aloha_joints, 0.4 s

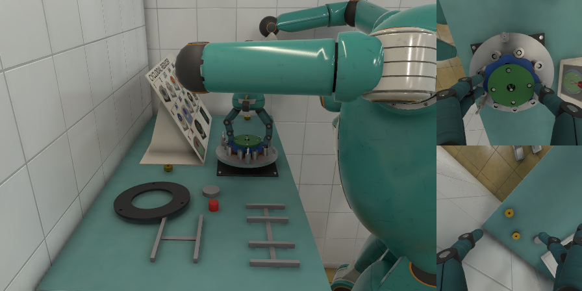R joints 89 86 -78 98 99 -80 -40, 473 -386 123, 0 0 -100, 31 95 0, 118, tips 0 -54 145, 12 105 127, -12 58 146. L joints 96 32 -76 103 -93 86 105, 391 -25 82, -2 -1 -100, 97 25 -2, 83, tips 0 49 146, 12 -52 147, -12 -51 147. Torso joints 462. Base. Camera 41 829 452, 43 -81 -39, -89 -46 0
[1.674, 0.557, -1.319, 1.790, -1.625, 1.506, 1.830, 0.66, 0.000, 0.049, 0.146, 0.012, -0.052, 0.147, -0.012, -0.051, 0.147, 1.545, 1.504, -1.369, 1.715, 1.726, -1.395, -0.704, 0.94, 0.000, -0.054, 0.145, 0.012, 0.105, 0.127, -0.012, 0.058, 0.146, 0.462, 0.000, 0.000, 0.000]

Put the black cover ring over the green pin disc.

[1.697, 0.565, -1.298, 1.793, -1.599, 1.528, 1.836, 0.70, 0.000, 0.053, 0.145, 0.012, -0.052, 0.147, -0.012, -0.051, 0.147, 1.546, 1.504, -1.369, 1.715, 1.726, -1.395, -0.704, 0.94, 0.000, -0.053, 0.145, 0.012, 0.106, 0.126, -0.012, 0.058, 0.146, 0.462, 0.000, 0.000, 0.000]
